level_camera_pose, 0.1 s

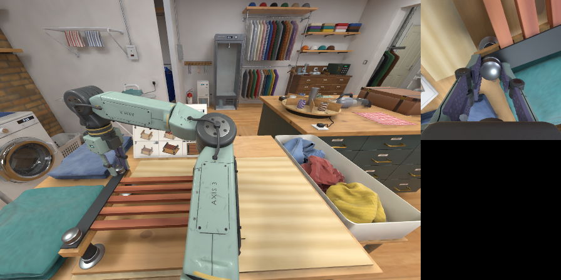R -336 354 382, -1 100 0, -35 0 -93, 29. Base. Camera 510, 0 52 85, 100 0 0
R416589346499600500465500407029 B500500500

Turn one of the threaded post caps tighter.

R416588345500600500430500428000
